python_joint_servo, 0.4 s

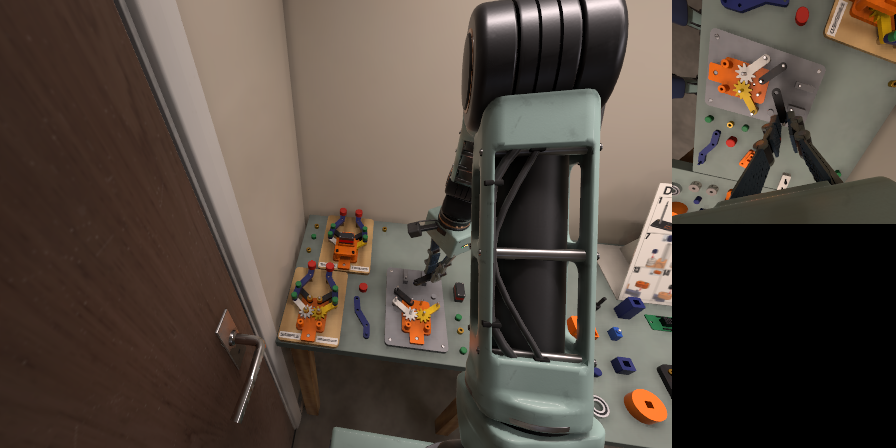R joints -11 37 -18 112 20 33 37, 484 -25 886, 1 0 -100, 84 54 1, 13. Torso joints 400. Base. Camera -1 146 1537, 68 10 -73, 14 -99 0
arm.servo_j([-0.198, 0.654, -0.312, 1.956, 0.353, 0.579, 0.648])
arm.gripper.move(0.013)
torso.move(0.400)
base.move(0.000, 0.000, 0.000)

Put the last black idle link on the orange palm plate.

arm.servo_j([-0.133, 0.640, -0.266, 2.031, 0.326, 0.516, 0.497])
arm.gripper.move(0.007)
